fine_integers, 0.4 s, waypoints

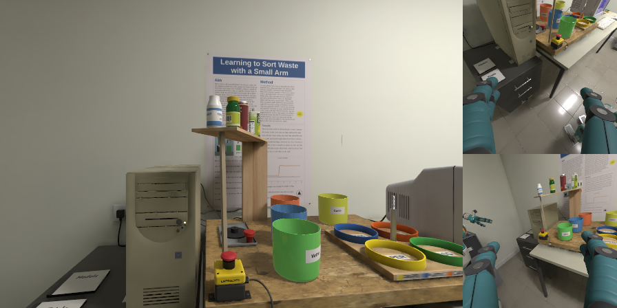R 346 -343 304, 54 84 -7, 83 -55 -13, 126, tips 0 -75 146, 12 74 147, -12 74 147. L 250 452 241, 74 -33 -59, -40 -92 0, 126, tips 0 75 145, 12 -74 147, -12 -74 147. Base. Head 14 0. Camera 195 22 318, 97 24 0, 24 -97 0
34579,-34271,30382,-17130,-7849,-14789,12610,0,-7489,14558,1151,7364,14673,-1151,7365,14673,25029,45194,24091,25889,-5430,13108,12610,0,7515,14544,1152,-7406,14654,-1152,-7406,14654,0,0,0,2475,14

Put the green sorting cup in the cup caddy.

34592,-34296,30374,-17124,-7847,-14788,12610,0,-7487,14559,1151,7361,14675,-1152,7361,14675,25110,45149,24097,25894,-5431,13107,12610,0,7516,14543,1152,-7410,14652,-1152,-7410,14652,2836,-3337,64,2474,10
